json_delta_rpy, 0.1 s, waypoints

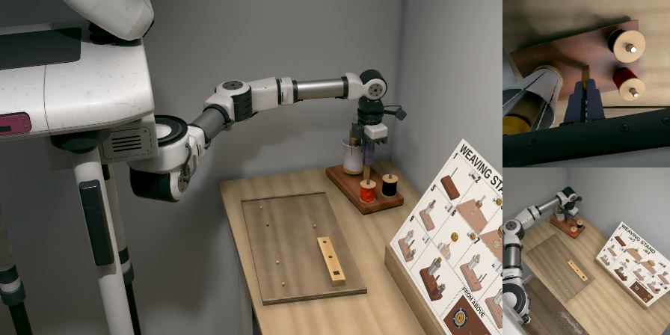R 813 279 948, 0 0 -100, 14 -99 0, 4. Base. Camera 208 -1185 1857, 16 85 -51, 98 -21 -4

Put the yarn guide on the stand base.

{"arm": {"position": {"x": 0.0, "y": -0.6, "z": -1.1}}, "base": {"forward": 0.6, "left": 0.0, "turn_left": 0.0}}
